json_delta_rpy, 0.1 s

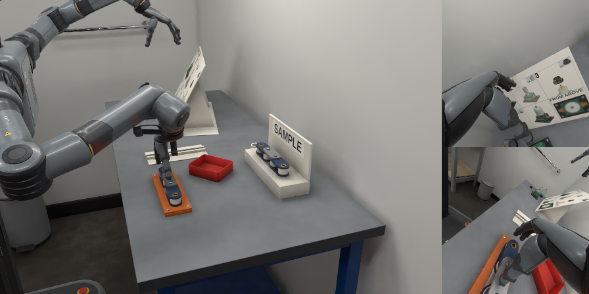R 459 -260 62, 0 -1 -100, 5 100 -1, 88, tips 17 -6 124, 28 98 125, 6 99 125, -13 41 63. L 592 283 321, 1 0 -100, -100 0 -1, 96, tips 17 13 122, 29 -106 123, 6 -107 125, -18 -107 121. Base. Camera 273 -1265 560, 30 86 -40, 94 -34 -2

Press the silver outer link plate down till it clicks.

{"right": {"position": {"x": 0.2, "y": 0.5, "z": -3.4}, "grip": 0.91}}
